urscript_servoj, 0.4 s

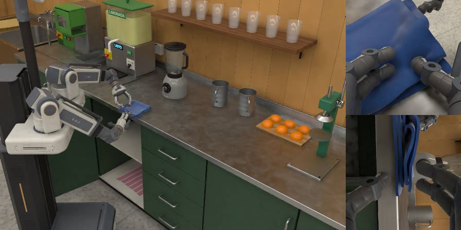R joints -31 47 25 127 -54 -144, 409 229 912, 32 95 -4, 1 4 100, 30, tips 0 -24 145, 12 23 147, -12 23 147. L joints 59 70 31 48 -97 -51, 382 368 929, 45 -68 -58, -89 -36 -28, 19, tips 0 18 145, 12 -18 146, -12 -18 147. Torso joints 715. Camera 628 -1809 2073, 2 87 -49, 100 -2 1
servoj([-0.5373, 0.8255, 0.025, 2.2114, -0.9451, -2.5102]) # right
rq_move(195) # right
set_thumb([0.000, -0.024, 0.145]) # right
set_index([0.012, 0.023, 0.147]) # right
set_middle([-0.012, 0.023, 0.147]) # right
servoj([1.0224, 1.2251, 0.031, 0.8388, -1.6938, -0.8859]) # left
rq_move(217) # left
set_thumb([0.000, 0.018, 0.145]) # left
set_index([0.012, -0.018, 0.146]) # left
set_middle([-0.012, -0.018, 0.147]) # left
set_torso([0.715])

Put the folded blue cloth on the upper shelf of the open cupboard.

servoj([-0.5528, 0.8334, 0.027, 2.2307, -0.9256, -2.5154]) # right
servoj([1.0218, 1.2237, 0.032, 0.8380, -1.6921, -0.8865]) # left
rq_move(210) # left
set_thumb([0.000, 0.021, 0.146]) # left
